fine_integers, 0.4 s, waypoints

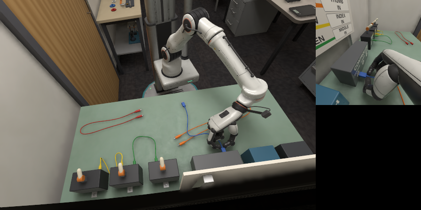R 769 3 27, 55 -11 -83, -21 -98 -1, 0, tips 23 51 155, 26 80 158, 10 64 89, -14 60 80, -31 59 72. Base. Camera 927 -282 748, -56 8 -82, 27 96 -9
76875,257,2721,29391,-3114,9037,0,2296,5097,15549,2558,7974,15831,962,6441,8911,-1424,6025,7962,-3092,5897,7237,0,0,0

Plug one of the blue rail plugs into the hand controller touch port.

77898,322,2976,29400,-3007,9097,0,2741,7123,14452,3007,5929,14584,962,6452,8914,-1444,6063,7907,-3032,5893,7244,22,6,2
